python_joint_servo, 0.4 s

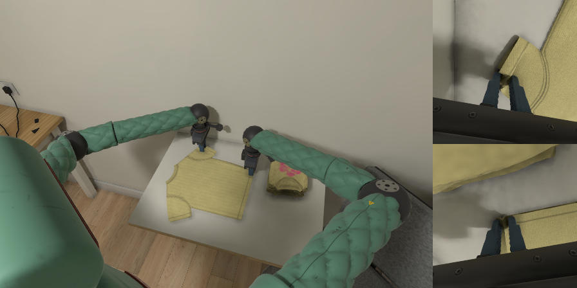R joints 79 31 -101 91 80 -73 -34, 806 -88 14, 0 0 -100, -99 -10 0, 14. L joints 61 34 -73 85 66 -88 -36, 857 167 14, 1 0 -100, -99 -11 -1, 17. Torso joints 705. Base. Camera 47 -284 1017, 62 29 -73, 38 -92 -4
right.servo_j([1.384, 0.547, -1.768, 1.590, 1.391, -1.279, -0.585])
right.gripper.move(0.014)
left.servo_j([1.072, 0.592, -1.273, 1.487, 1.149, -1.529, -0.626])
left.gripper.move(0.017)
torso.move(0.705)
base.move(0.000, 0.000, 0.000)

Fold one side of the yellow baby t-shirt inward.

right.servo_j([1.380, 0.550, -1.770, 1.600, 1.386, -1.277, -0.579])
right.gripper.move(0.008)
left.servo_j([1.065, 0.598, -1.272, 1.498, 1.151, -1.528, -0.621])
left.gripper.move(0.009)
